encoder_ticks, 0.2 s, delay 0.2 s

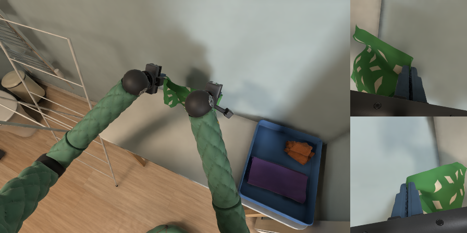R joints 27 0 -34 107 -18 -93 -58, 815 33 338, 75 -12 -66, -66 -1 -75, 2. L joints 23 35 -22 117 18 -78 -57, 817 288 337, 76 -1 -65, 65 0 76, 2. Torso joints 932. Base. Camera 368 -44 953, 41 27 -87, 43 -90 -8
2356,2046,1658,3271,1844,995,1389,2,2308,2443,1797,3378,2256,1164,1399,2,932,0,0,2048

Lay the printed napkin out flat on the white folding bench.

2354,2049,1659,3273,1845,996,1388,2,2290,2469,1838,3346,2453,1264,1324,5,932,0,0,2048
